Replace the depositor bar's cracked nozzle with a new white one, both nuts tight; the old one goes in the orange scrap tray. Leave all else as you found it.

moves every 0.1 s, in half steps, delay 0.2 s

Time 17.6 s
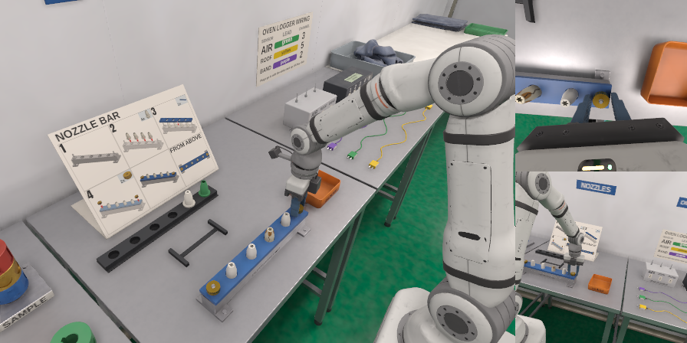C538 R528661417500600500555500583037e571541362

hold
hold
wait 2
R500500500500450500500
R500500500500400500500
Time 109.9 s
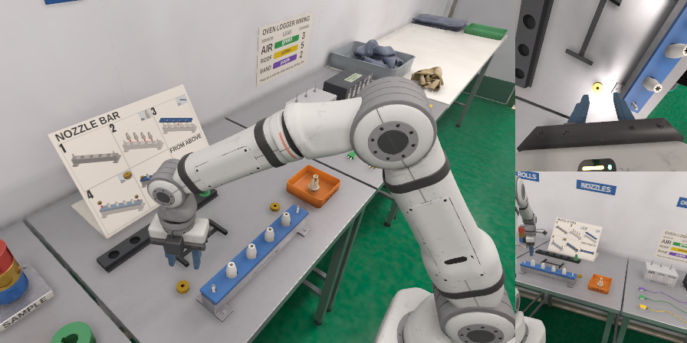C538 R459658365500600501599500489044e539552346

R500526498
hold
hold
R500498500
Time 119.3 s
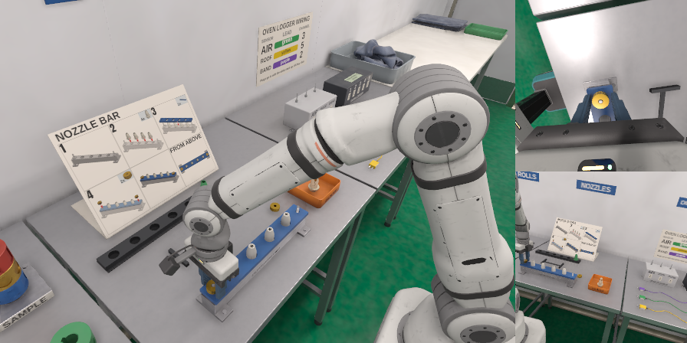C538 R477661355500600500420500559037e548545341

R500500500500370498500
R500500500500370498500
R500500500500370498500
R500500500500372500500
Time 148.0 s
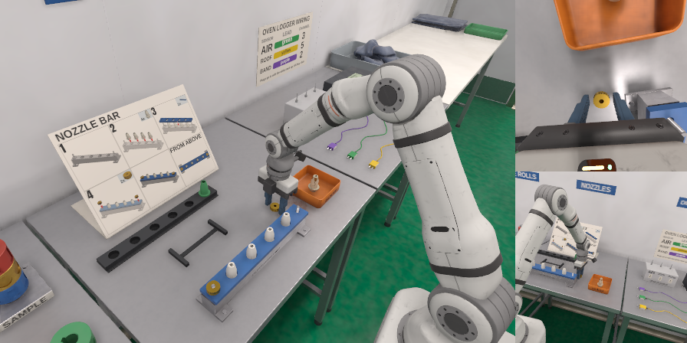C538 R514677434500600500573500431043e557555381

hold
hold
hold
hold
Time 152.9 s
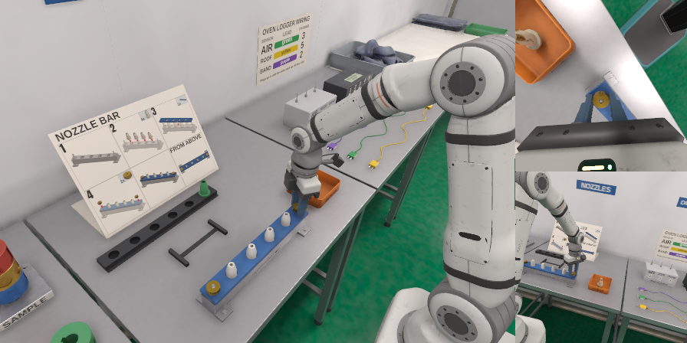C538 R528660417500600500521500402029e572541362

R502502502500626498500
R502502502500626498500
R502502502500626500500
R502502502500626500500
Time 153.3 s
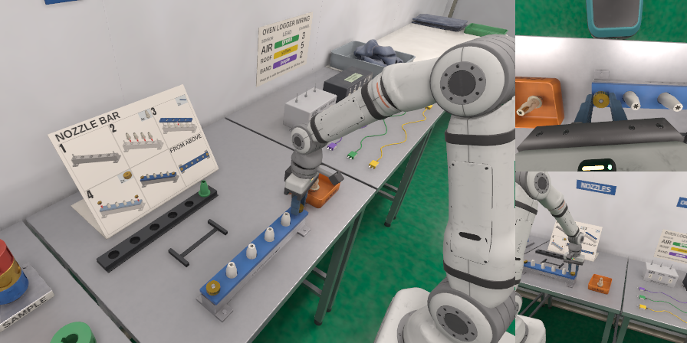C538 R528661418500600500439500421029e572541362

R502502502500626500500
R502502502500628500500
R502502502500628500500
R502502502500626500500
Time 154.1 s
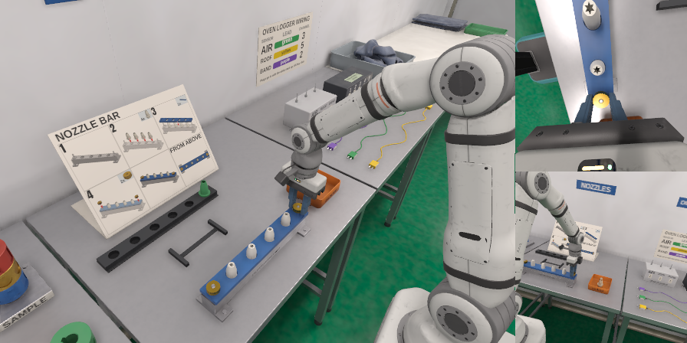C538 R528661417500600500431500572029e572541362

R502502502500626500500
R502502502500626500500
R502502502500618500514
R502502502500580500508
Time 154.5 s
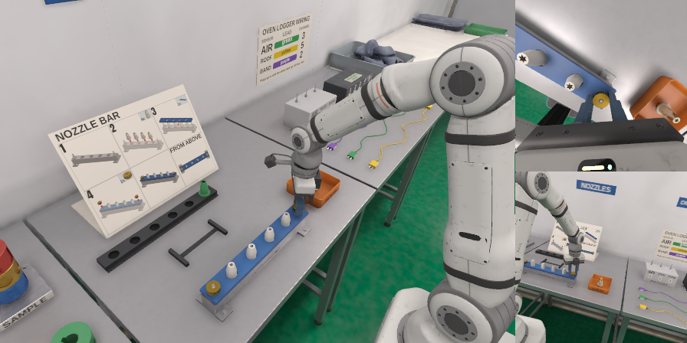C538 R528661417500600500510500600029e571541362

hold
hold
R500500500500492500500
R500500500500452500500
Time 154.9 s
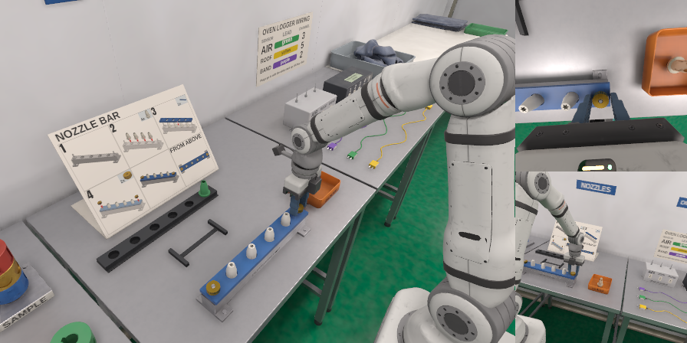C538 R528661417500600500561500579037e571541362

R500500500500406500500
R500500500500376500500
R500498500500370500500
R500498500500370500500
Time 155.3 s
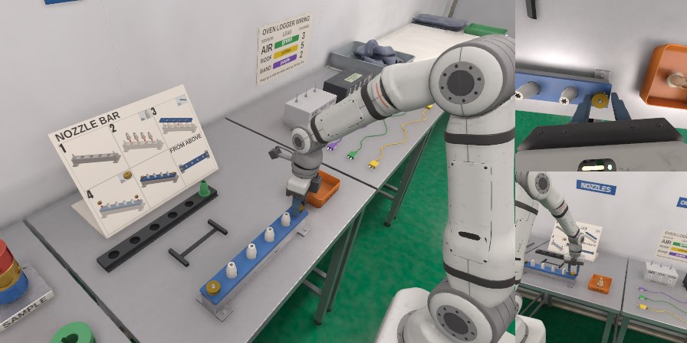C538 R528661417500600500535500594037e571541362

R500500500500370500500
R500500500500370500500
R500500500500370500500
R500498500500372500500
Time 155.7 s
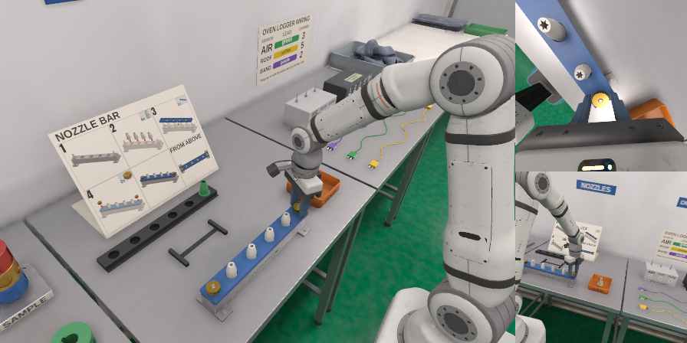C538 R529661417500600500448500586037e571541362

R500498500500372500500
R500500500500370500500
R500500500500370500500
R500500500500370498500
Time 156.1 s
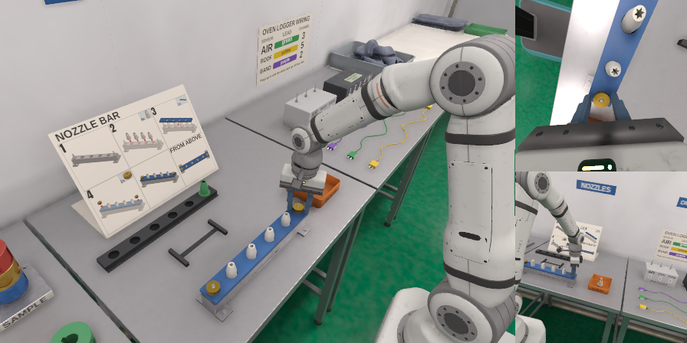C538 R529661418500600500403500525037e572541362

R500500500500370498500
R500500500500370500500
R500500500498370500500
R500500500500370500500
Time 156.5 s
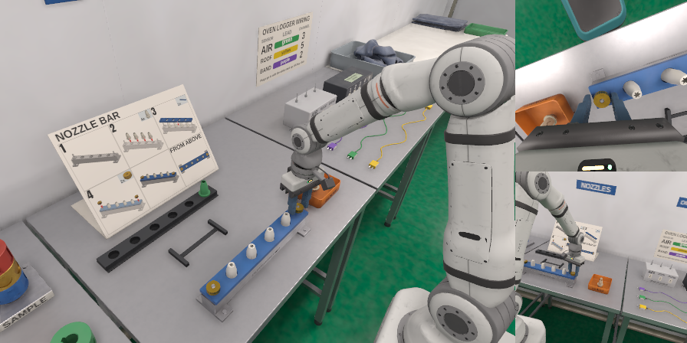C538 R528661418501600500427501431037e571541362

R500500500500370500500
R500500500500372500500
R500498500500372500500
R500498500500370500500
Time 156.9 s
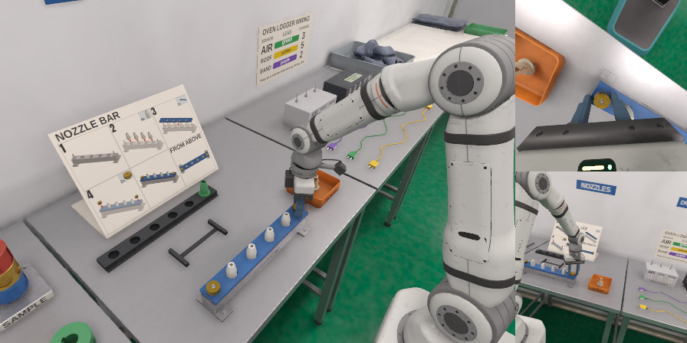C538 R528661418500600500508500400037e571541362

R500498500500370500500
R502498500500370500500
R500500500500370500500
R500500500500370500500
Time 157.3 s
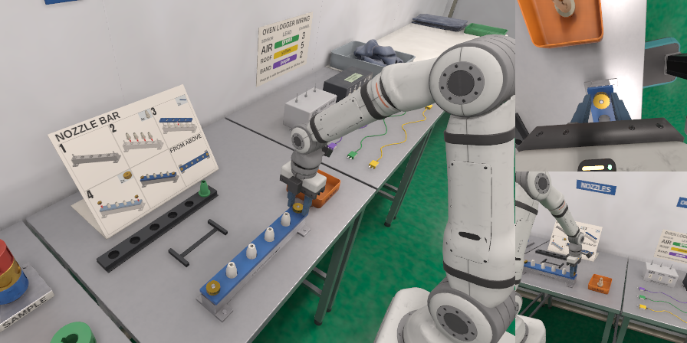C538 R528661417500600500582500443037e571541362

R500500500500378500481
R500500500500420500500
hold
hold
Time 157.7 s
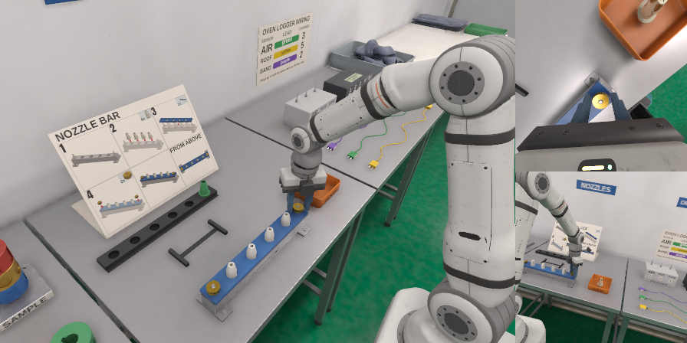C538 R528661417500600500598500518037e571541362

R502500502500500500500
hold
hold
hold
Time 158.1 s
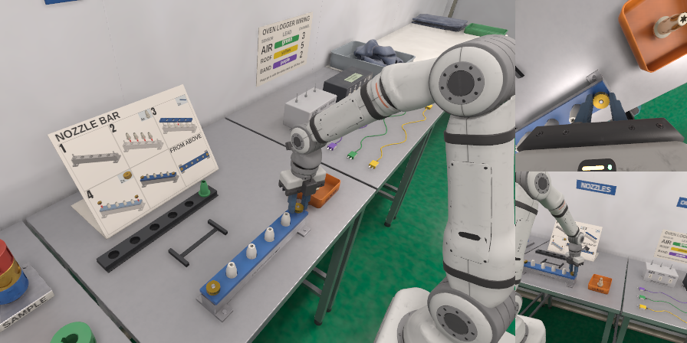C538 R528661417500600500591500541029e571541362

R502500502500550500500
R502500502500600500500
R502500502500628500500
R502500502500630500500
R500498502500632500500
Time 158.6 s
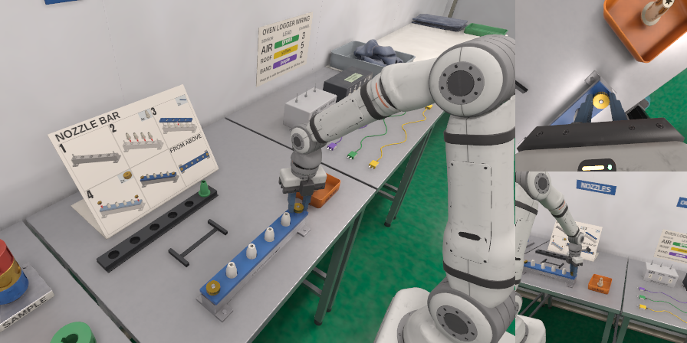C538 R528661417500600500599500512029e571541362

R500498502500632500500
R500498502500632500500
R498500502500632500500
R498500502500632500500
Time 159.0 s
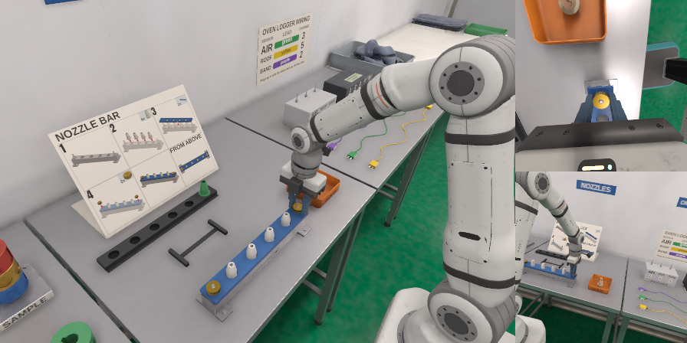C538 R528661417500600500572500430029e571541362

R498500502500632500500
R498500502500632500500
R498500504500632500500
R498500504500632500500
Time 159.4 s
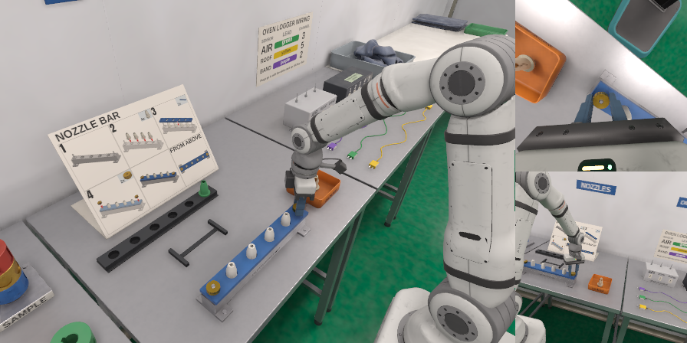C538 R528661417500600500491500400029e571541362

R498500504500632500500
R498500504500632498500
R498500504500630498500
R500500504502630500500
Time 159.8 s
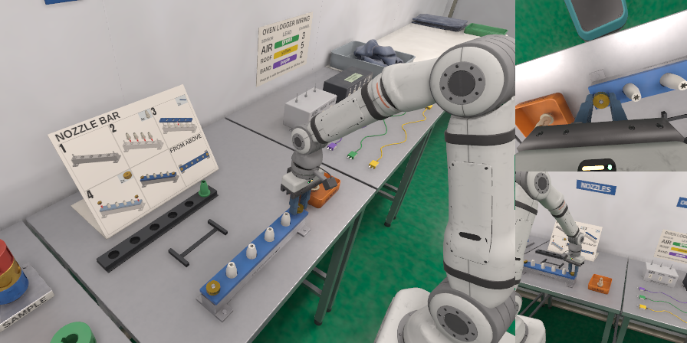C538 R528661417500600500417500445029e571541362

R500500504502632500500
R500500504502632498500
R500500504502632498500
R502500504500632498500
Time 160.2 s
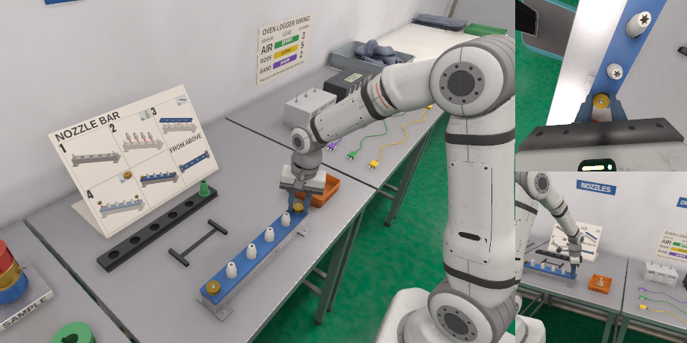C538 R528661417500600499402500519029e571541362

R502500504500632500500
R502500504500632498500
R502500504500632498500
R502500504500630498500
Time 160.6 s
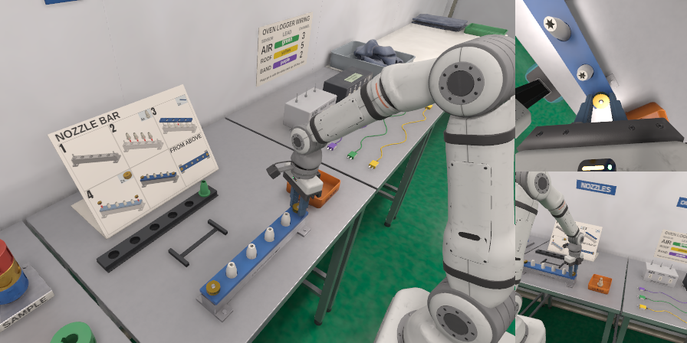C538 R528661417500600499453500588029e571541362

R502500502500622500515
R502500502500582500508
hold
R500500500500508498500
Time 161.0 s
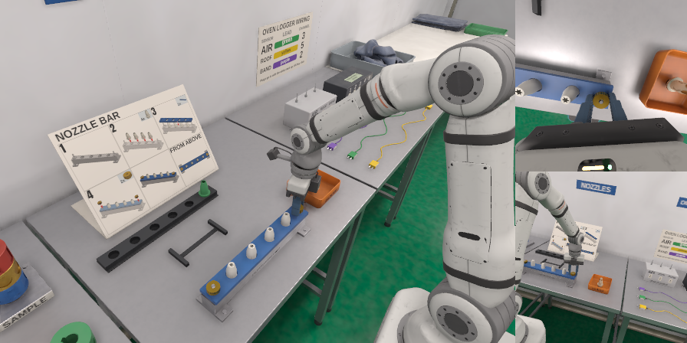C538 R528661417500600500547500588029e571541362

R500500500500494498500
R500500500500452500500
R500500500500404500500
R500498500500376500500
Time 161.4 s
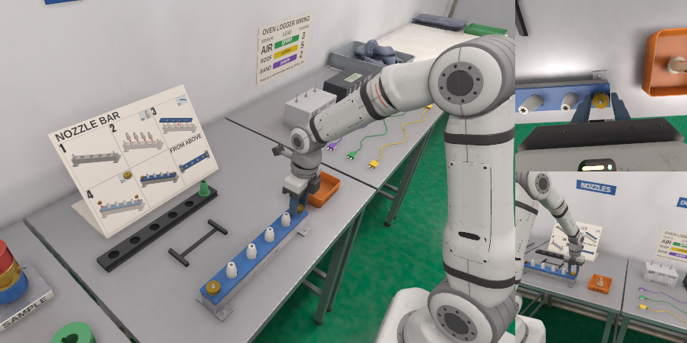C538 R528661417500600500560500580037e571541363

R500498500500370500500
R500500500500370500500
R500500500500370500500
R500500500498370500500
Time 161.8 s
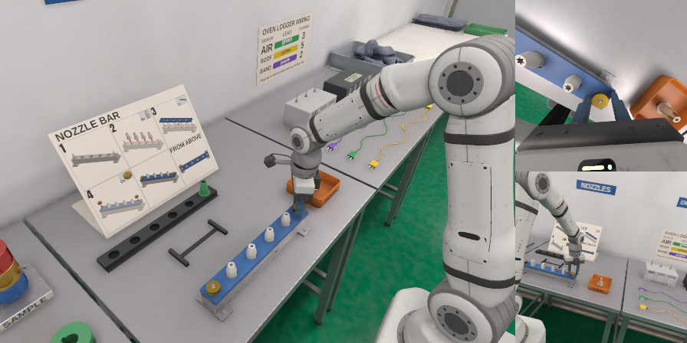C538 R528661417500600500490500599037e571541362

R500500500498370500500
R502500500500372500500
R500500500500372500500
R500500498500370500500
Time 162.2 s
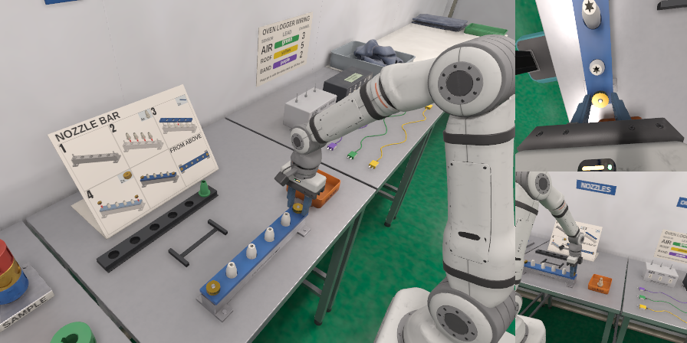C538 R528661418500600500416501554037e571541363

R500500500500370500500
R500500500500370500500
R500500500500370500500
R500500500500370500500
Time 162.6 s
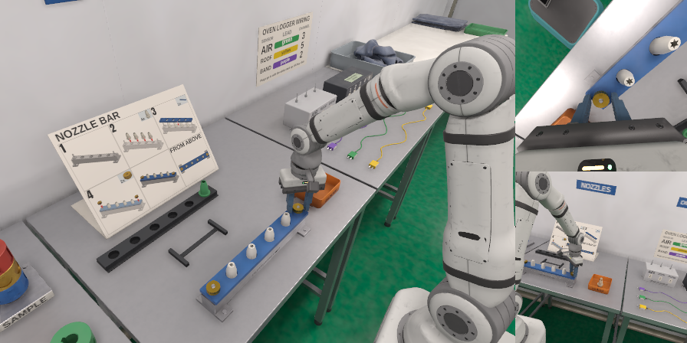C538 R528661418500600500405500469037e571541362

R500500500500370500500
R500498500500370500500
R500500500500370500500
R500500500500372500500
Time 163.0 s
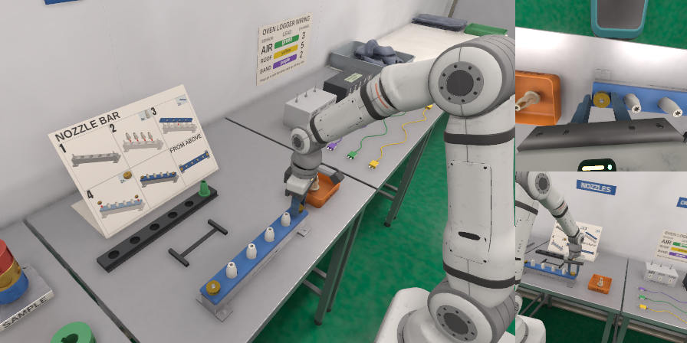C538 R528661418500600500465500406037e571541363

R502500500500372500500
R502498500500370500500
R502498500500370500500
R500500500500370500500
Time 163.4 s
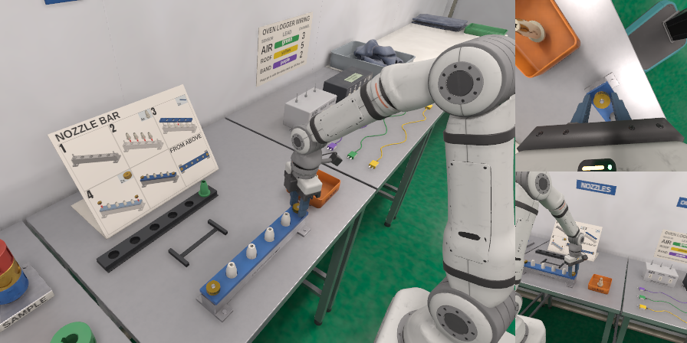C538 R528661418500600500550500413037e571541363

R500500500500370500500
R500500500500370500500
R500500500500378500481
R500500500500420500500
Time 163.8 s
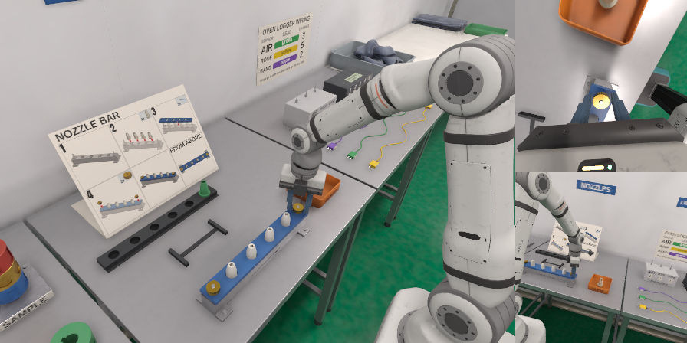C538 R528661417500600500599500485037e571541363

hold
hold
R502500500500500500500
hold
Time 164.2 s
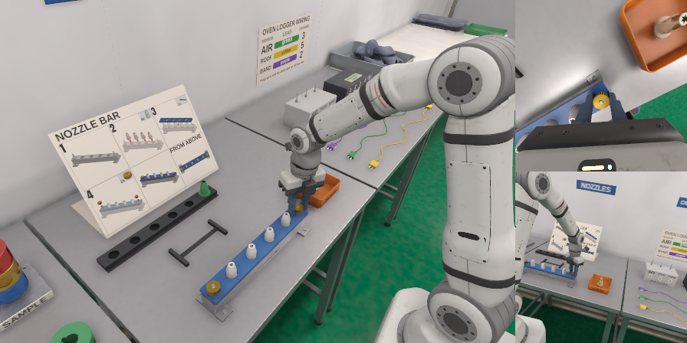C538 R528661417500600500591500542029e571541363

hold
R502500500500550500500
R502500500500600500500
R502500500500628500500
R500500500500630500500
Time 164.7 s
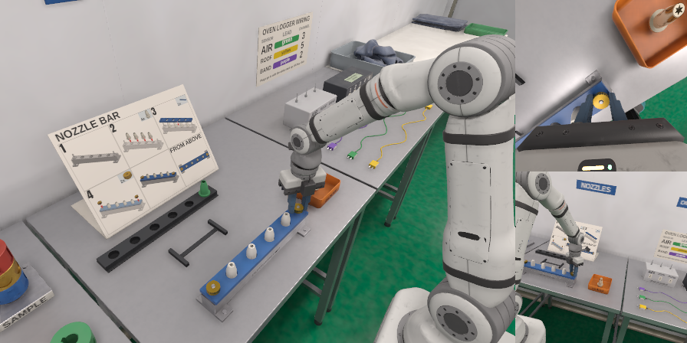C538 R528661417500600500597500523028e571541363

R500500500500630500500
R500500500500630500500
R500500502502630500500
R498500502502630500500
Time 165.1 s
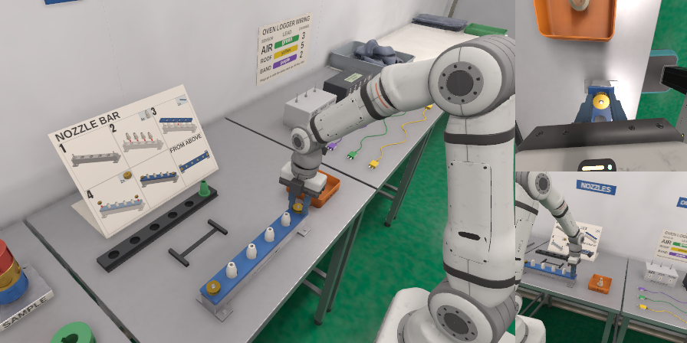C538 R528661417500600500579500439028e571541363

R498500502500630500500
R498500502500630500500
R498500502500630500500
R496500502500630500500
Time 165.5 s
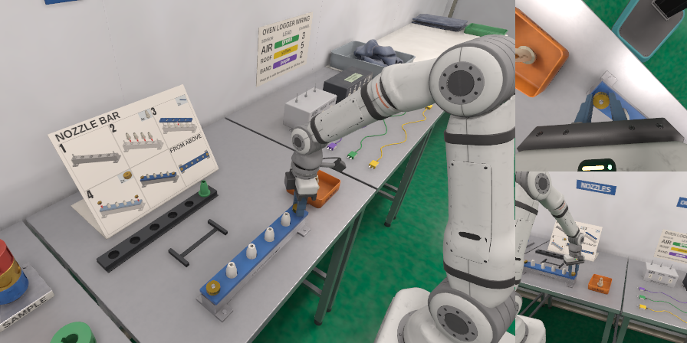C538 R528661417500600500501500400028e571541363

R498500504500630500500
R498500504500630500500
R498500504502630500500
R498500504502630500500
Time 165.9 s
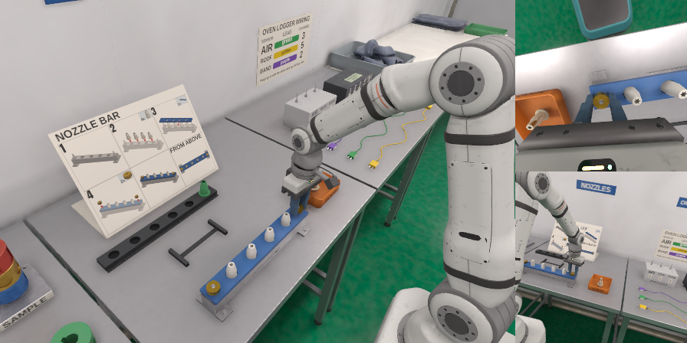C538 R528661417500600500423500436028e571541363

R498500506500630500500
R500500506500630500500
R500500506502628498500
R500500506502628498500
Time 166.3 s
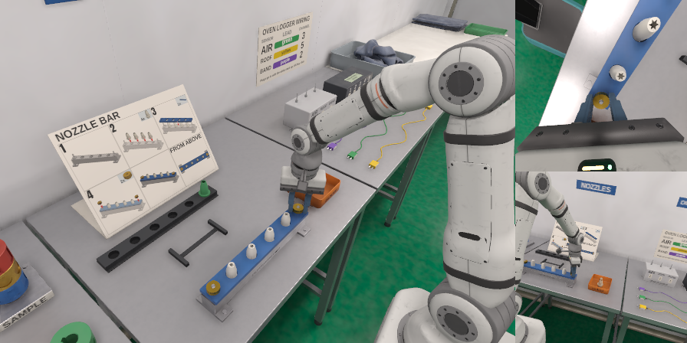C538 R528661417500600499402500520028e571541363

R502500506502630498500
R502500504502630498500
R502500504500630498500
R502500504500630498500
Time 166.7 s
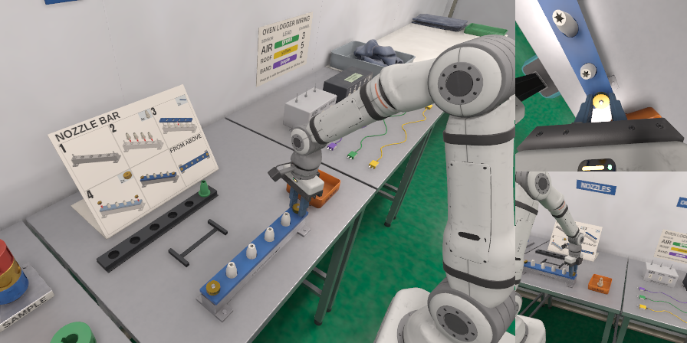C538 R528661417500600499454500589028e571541363

R502500504500630500500
R502500502500622500515
R504500502500580498508
R502500502500534498500
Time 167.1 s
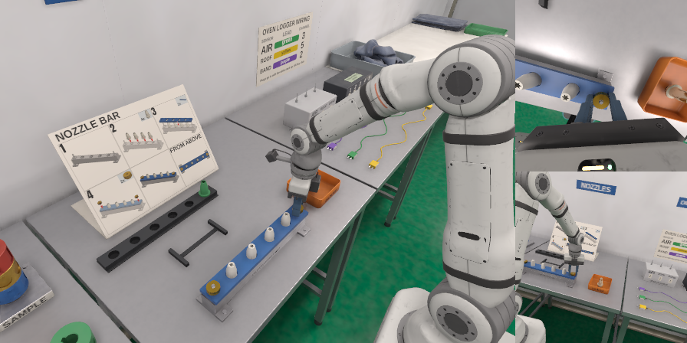C538 R528661417500600500540501592028e571541363

hold
hold
hold
hold
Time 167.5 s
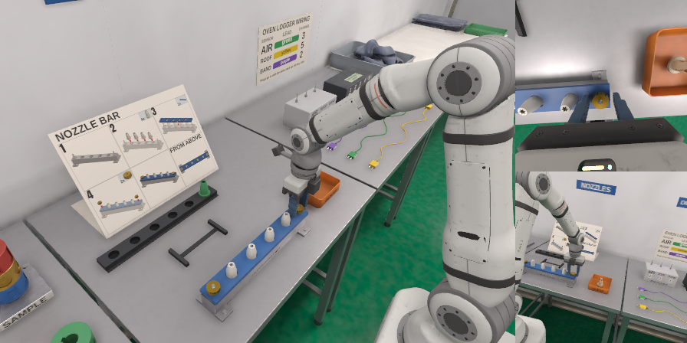C538 R528661417500600500561500579043e571541363

hold
R500500500500492500500
R500500500500450500500
R500500500500404500500
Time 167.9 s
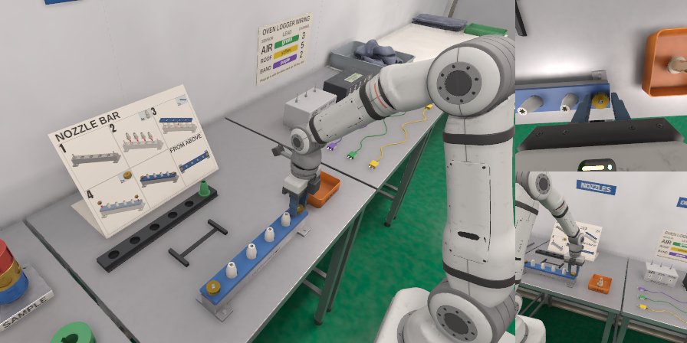C538 R528661417500600500561500579036e571541363

R500500500500376500500
R500500500500372500500
R500500500500370500500
R502500500498370500500
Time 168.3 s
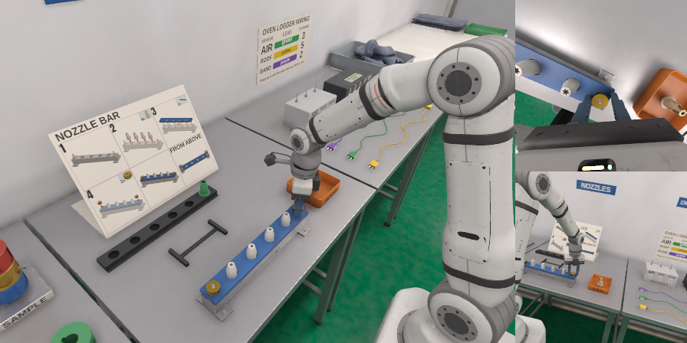C538 R528662417500600500512500599036e571541363

R500498500498370500500
R500498500498372500500
R500500500500370500500
R500500500500370500500
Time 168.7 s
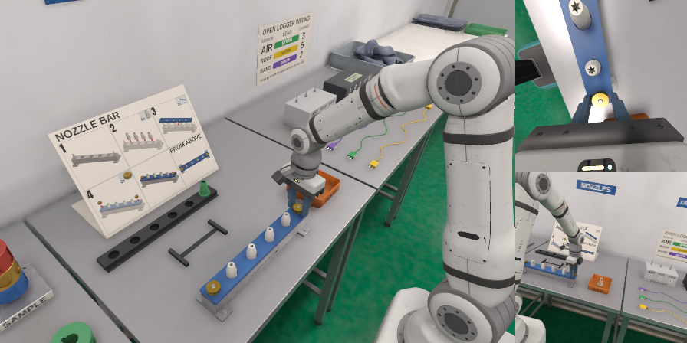C538 R528661418501600500423501564036e571541363

R500498500500370500500
R500498498500372500500
R500500498498370500500
R500500500498370500500
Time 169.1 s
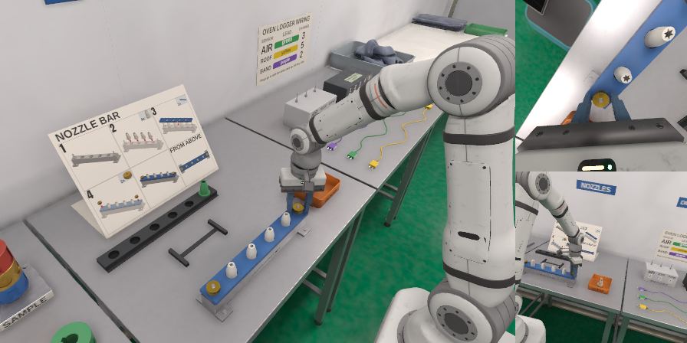C538 R528661418501600500402501480036e571541363

R500500502500370500500
R502500500500370500500
R502500498500370500500
R500500500500372500500
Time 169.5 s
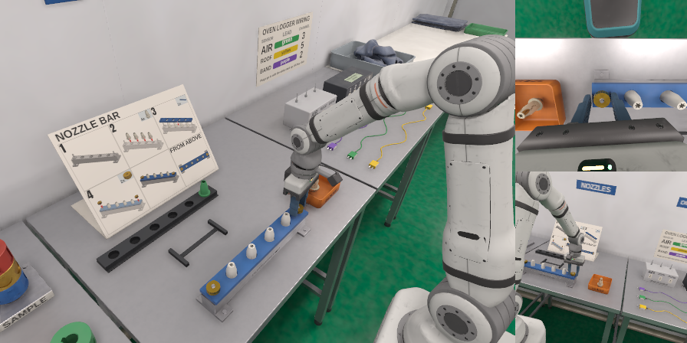C538 R528661418500600500454500411036e571541363

R500498500500372500500
R500498500500370500500
R500498500500370500500
R500500500500370500500
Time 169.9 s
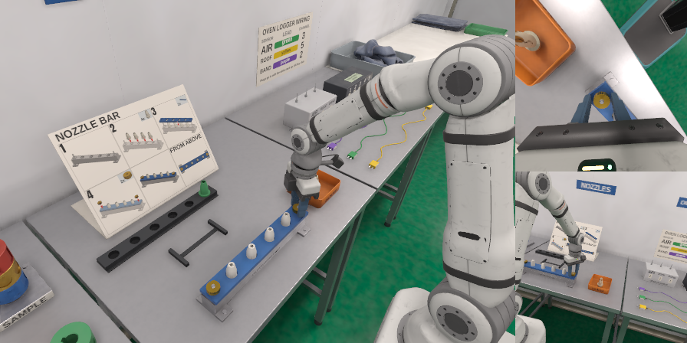C538 R528661418500600500530500404036e571541363

R500500500500370500500
R500500500500370500500
R500500500500370500500
R500500500500378500481
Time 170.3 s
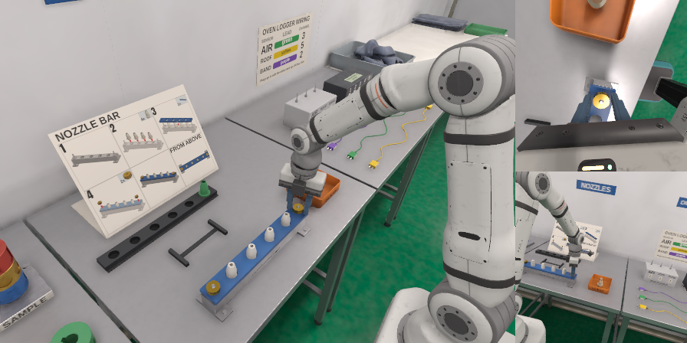C538 R528661417500600500597500474036e571541363

R500500500500420500500
hold
R502500500500494500500
hold
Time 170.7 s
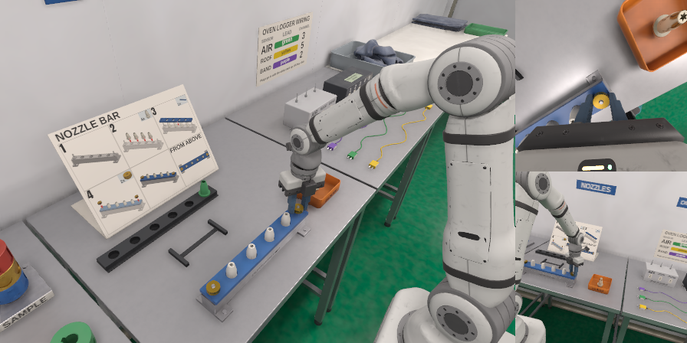C538 R528661417500600500591500541029e571541363

hold
R502500500500550500500
R502500500500600500500
R502500500500628500500
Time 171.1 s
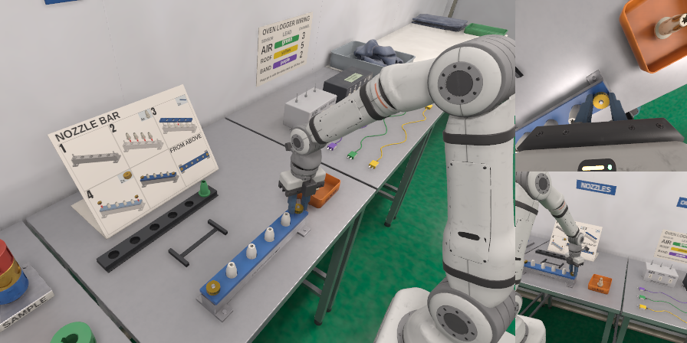C538 R528661417500600500591500541029e571541363

R500500500500630500500
R500500500500630500500
R500500500500630500500
R500500500500630500500
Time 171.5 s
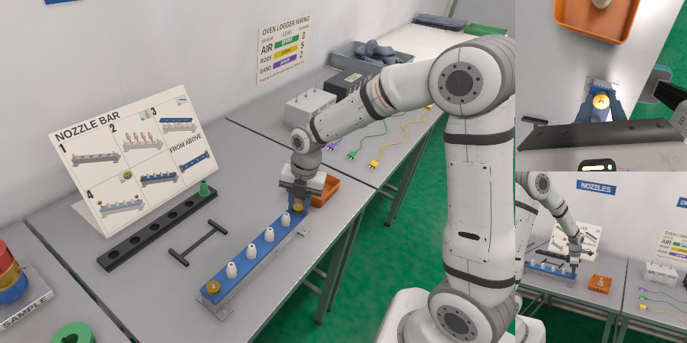C538 R528661417500600500590500457029e571541363

R498500500500630500500
R498500502500630500500
R498500502500630500500
R498502502500630500500
